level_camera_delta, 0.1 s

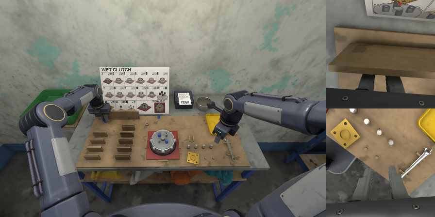R 249 559 357, 0 100 0, 70 0 71, 25. L -356 686 569, 0 100 0, 100 0 0, 15. Base. Camera 723, 0 72 70, 100 0 0

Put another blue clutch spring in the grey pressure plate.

L504493498500501500494 B500500500
